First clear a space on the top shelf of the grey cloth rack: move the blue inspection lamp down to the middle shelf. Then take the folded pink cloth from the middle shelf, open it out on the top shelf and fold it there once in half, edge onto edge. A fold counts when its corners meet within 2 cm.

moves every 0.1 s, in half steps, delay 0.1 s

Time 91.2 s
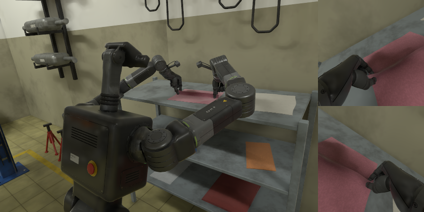C520 R565596527484598511554499584000t516537625i516552626m507544574r490540566l479539559e560568424 L518596558516598489443500418000t516466624i517445626m506456574r490460566l478461560e425583533

Ri501492498 Lt499496500i500506498
Rm500500497r500500497l500500497 Lt499495500i501505498
Rm500500497r500500497 Lt500497499i501504499
Rm500500497r500500497l500500498 Lt500493498i501507498m500500497r500500497l501499498
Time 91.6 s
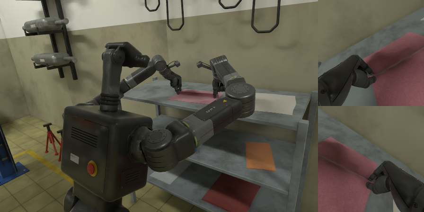C520 R565596527484598511554499584000t516537625i517552626m507544571r490540563l479539557e560568424 L518596558516598488443500418000t516464625i516448626m506456574r490460566l478461560e425583533

Rm500500497r500500497l500501498 Li501508498
Rm500500497r500501498 Lm500500497r500500497l501500497
Rt500512496i502489496r500501498l500501498 Lt500489496i502511496m500500497r500500497l500500498
Rt500513496i502488496m500500497r500501498l500501498 Lt500487496i502512496m500500497l500500498
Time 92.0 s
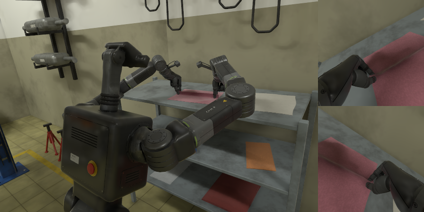C520 R565596527484598511554499584000t516536625i517551626m507544567r490541560l478540554e560568424 L518596558516598488443500418000t516464625i517449625m506456571r490460563l479460557e425583533

Rr500501498l500501498 L499506499t500486496i502513495m500500497r500500497l500500498
Rm500501498r499501498l500501498 Lt500485496m500500497l501499498
Rt500515495i502488495m500501498 Lm500500497r500499497l501499498
Rr499501498 Lm500500497l500499498
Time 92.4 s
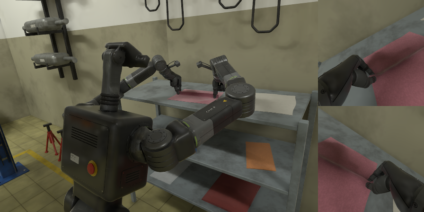C520 R565596527484598511554499584000t516536625i517550625m507544564r490542557l478542552e560568424 L518596558516598488443499418000t516463625i517449626m506456567r490460560l479460555e426583533

Rr500501499 Lm500500497r500499498l500500498
L500508500m500499498r500499498l500500498
Ll500499498
Lm500499499r499499499
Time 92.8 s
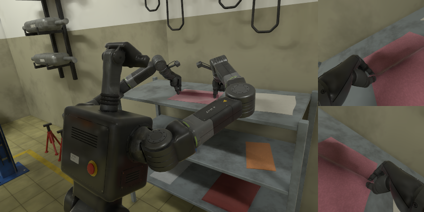C520 R565596527484598511554499584000t516537625i517552626m507545563r490543556l478542551e560568424 L518596558516598488443499418000t516463625i516448626m506455563r490458557l479459551e426583533

Lr499499499
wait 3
Lr500499500
hold
hold
R501486501503500497500t501516495i503485494 L501486501504500498500t501484495i503516494
R503464506508500494500t501519494i503482493 L504464504510500495500t501482493i503518492
R502438510512500492500 L509438505514500491500t501482493i503519492
R500424508517500491500t500519493 L507424504517500488500
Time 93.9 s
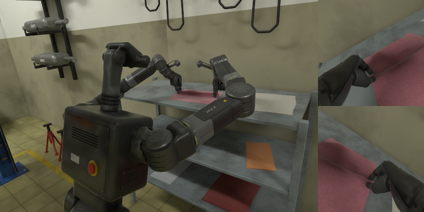C520 R565594528486598513554497584000t517538625i519552626m507545563r490543556l478542551e560567423 L519594559517598491443502418000t516463625i518449626m506455563r490457556l478458551e426582533

R503422511515500490500i501482492 L507422507515500490500i501518492
R506426514514500491500e483472512 L510424512515500490500
R509428519512500492500e478470518 L515428516514500491500
R513428521512502492500 L513430521512500492500
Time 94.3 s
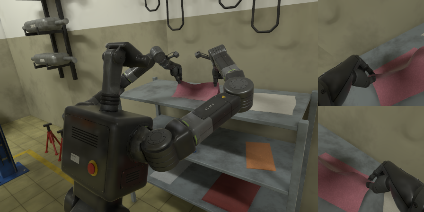C520 R566579531492597523553485583000t516538625i518552626m507545563r490543556l478542551e558562424 L521579561524597501443515419000t516463625i518450625m506455563r490457556l478458551e428576532

R512432522511500494500 L513434521510500493500
R512440519510500495500 L512442519508500494500
R511452518507500496500 L512452517507500496500
R509462514506500497500 L509460514507498496500
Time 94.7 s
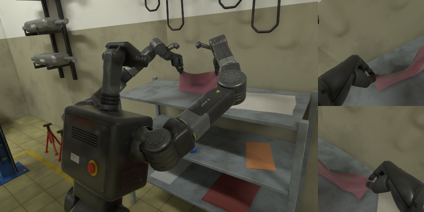C520 R570566535496595530553477582000t516538625i517552626m507545563r490543556l478542551e553557428 L524566566528596507444523420000t515463625i517450625m506455563r490457556l478458551e432569529

R504478507503500497500 L504478507
L500490503501500499500
hold
hold
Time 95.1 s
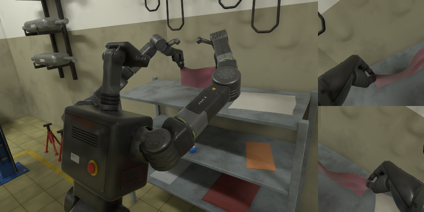C520 R571561538498595532552474581000t515538625i517552626m507545563r490543556l478542551e550555431 L526561568530595510445526421000t515463625i517450625m506455563r490457556l478458551e434566528

hold
hold
hold
hold
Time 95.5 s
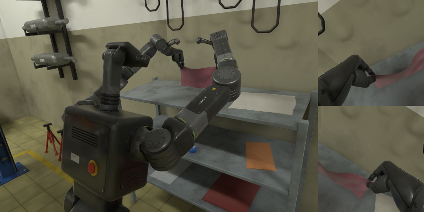C520 R571561538498595532552474581000t515538625i517552626m507545563r490543556l478542551e550555431 L526561568530595510445526421000t515463625i517450625m506455563r490457556l478458551e434566528

hold
R492512485504500498500 L491514486503500497500
R483528471507500496500 L482530472506500497500e461530521
R479542461507500496500 L473542464507500496500
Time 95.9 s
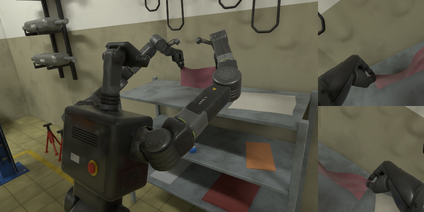C520 R570562537498595532552473581000t515538625i517552626m507545563r490543556l478542551e552555429 L526562567531595511445527421000t515463625i517450625m506455563r490457556l478458551e433567528

R475544460508500497500e543522439 L472542460508500494500
R474544457510500495500 L472544460508500494500
R473544456508500494500 L473544459508500494500
R473548459508500494500 L473546459507500496500
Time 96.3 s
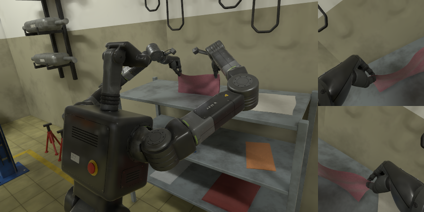C520 R566570530502592538551466579000t515538625i517552626m507545563r490543556l478542551e561559417 L520570561535592516446534423000t515463625i517450625m506455563r490457556l478458551e422575533

R475546460508500494500 L473546459508500494500
R473544459510498495500 L473546459508500494500
R472542457510498495500 L472544457508500494500
R472544457507500496500 L472542457507500496500
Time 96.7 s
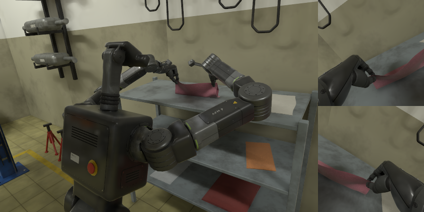C520 R561579522506590544550459577000t515538625i517552626m507545563r490543556l478542551e566565407 L515580553539590522448541425000t515463625i517450625m506455563r490457556l478458551e414583536

R472542457507500496500 L472542457507500496500
R472540457507500496500e513524466 L472540457507502496500
R472538457507500496500e512522467 L472538457507502496500e472524501
R475532463506500497500e508518474 L475532463506500497500e476518499
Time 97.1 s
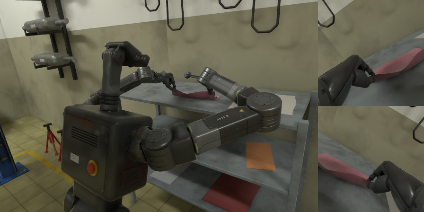C520 R556588514509587549548453574000t515538625i517552626m507545563r490543556l478542551e570571399 L510588545542587527450547427000t515463625i517450625m506455563r490457556l478458551e407589536

R481524471504500498500 L481524471504500498500e484512499
R489512482 L488512483
L496506493
R499498499 L500498497500500500500
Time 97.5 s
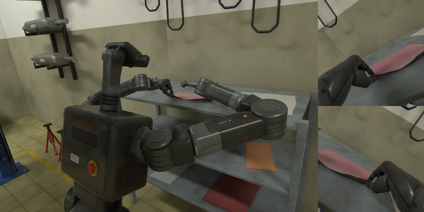C520 R552594508510585552548450572000t515538625i517552626m507545563r490543556l478542551e571574394 L506594539544585529450550429000t515463625i517450625m506455563r490457556l478458551e403592536

hold
hold
Rt501515495i502485494m500500501 Lt501484494i502514494m500500501l500500501
R499496499t501503498i500499499m500499505r500499504l500500502 L499496499t501497498i500500499m500501505r500500503
R499494499t500489499i498515500m500499509r500498508l501497505 Lt500510500i498483501m500502510r500504506l501502504
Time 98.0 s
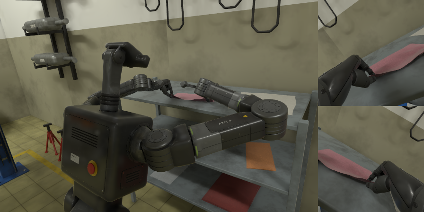C520 R552594508510585552547450573000t515538625i518552626m507545563r490543556l478542551e571574394 L506594539544585529450550429000t515463625i517450625m506455563r490457556l478458551e403592536

R497492497t500484500i497519500m500501507r500498505l501496506 L497492497t500515500i498479500m500500508r500503508l501503507
R500490494t500484500i498519499m500500506r500500502l501498505 L493492499t500515500i498480500m500500503
R504490490t500492500i499509499r500500502l500500503 L486490501t500508500i499491500m500500502r500499503
R511488483 L479488505i500498500m500500502r500500502l500500502
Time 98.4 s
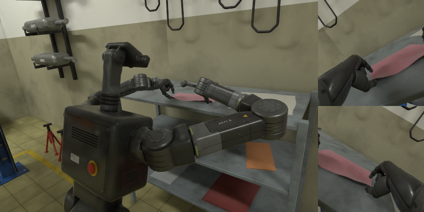C520 R552593508510585552547450573018t515524624i515569626m507544572r490541563l479538557e571573394 L506593539544585529450550429018t515476625i515430625m506456572r490460564l479461558e403592536

R515486478r500500502l500500501 L473484505m500500502
R519476474r500500502 L469474507
R520464472 L466464507
R517446472r500499501 L468448505t500499500
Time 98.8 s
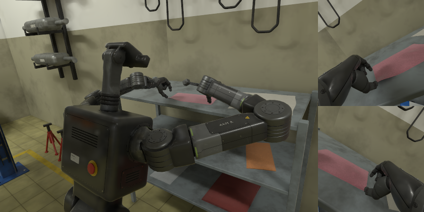C520 R555590504510585552547450573021t515521624i515572625m507544574r490541565l478539559e571573389 L501590540544585529450550429022t515479625i515428626m506456574r490460566l478461559e399591536

R512432473497500500500e495470479 L469432501499500501500
R507416469494502503500e492458482 L467416500494500503500
R504406463493502504500e488454483 L462406497492502506500e500470500
R501410460489502506500 L460410496490504507500e496448496
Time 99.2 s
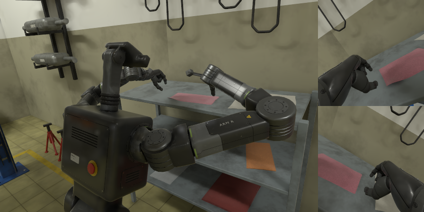C520 R558578498510586550548452573021t515521624i515572625m507544574r490540566l478539559e570568384 L495578541543586528450548428021t515478625i515428626m506456574r490460566l478461559e395584536

R499420463488502508500 L466422496489504509500e493446496
R496438469488504508500 L470436500489502509500
R498450476492504506500 L477448498490504507500
R497472486494502503500 L486470498
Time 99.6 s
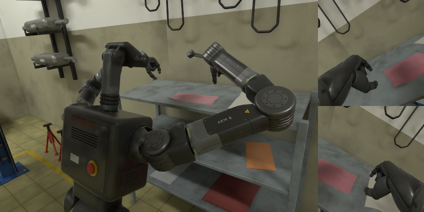C520 R558562491506590544552459575021t515522624i515572625m507544574r490540566l478539559e568560383 L488562540539590521446540426021t515478625i515428626m506456574r490460566l478461559e395575535

R498488493
R497496497
hold
R499496499500500500500
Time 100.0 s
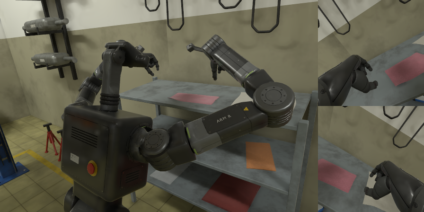C520 R557559489505591541553462576021t515522624i515572625m507544574r490540566l478539559e567558383 L486559540537591518444538426021t515478625i515428626m506456574r490460566l478461559e395573535

hold
R499498499
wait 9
L499498499
hold
hold
hold
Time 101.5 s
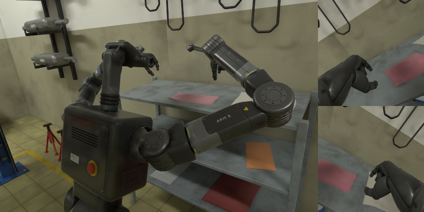C520 R557559489505591541553462576021t515522624i515572625m507544574r490540566l478539559e567558383 L486559540537591518444538426021t515478625i515428626m506456574r490460566l478461559e395573535

hold
hold
hold
hold
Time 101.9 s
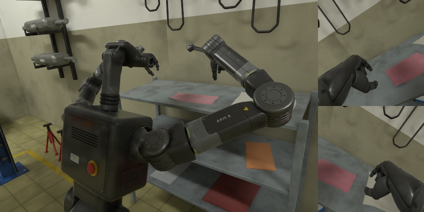C520 R557559489505591541553462576021t515522624i515572625m507544574r490540566l478539559e567558383 L486559540537591518444538426021t515478625i515428626m506456574r490460566l478461559e395573535

done
